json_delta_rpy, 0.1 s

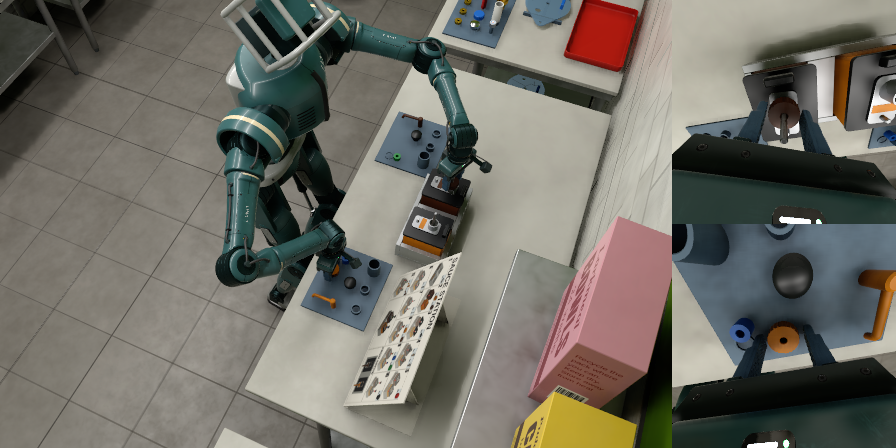R 290 -273 24, 0 0 -100, 1 -100 0, 52. L 527 69 162, 0 0 -100, -40 -92 0, 46. Base. Camera 664 -1018 1679, -22 46 -86, 91 41 -2

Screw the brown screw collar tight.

{"left": {"grip": 0.40}}
